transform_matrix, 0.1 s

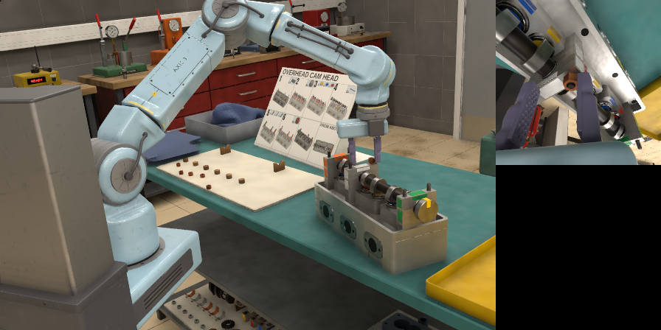R 412 -442 166, 1 -2 -100, 32 -95 3, 41. Base. Camera -688 -627 535, 87 39 -32, 38 -92 -9
matrix: 0.947 0.321 0.014 0.412 0.321 -0.947 -0.022 -0.442 0.006 0.025 -1.000 0.166; gripper: 0.041
base: 0.000 0.000 0.000

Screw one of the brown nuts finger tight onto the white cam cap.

matrix: 0.988 0.153 0.002 0.412 0.153 -0.988 -0.019 -0.441 -0.001 0.019 -1.000 0.166
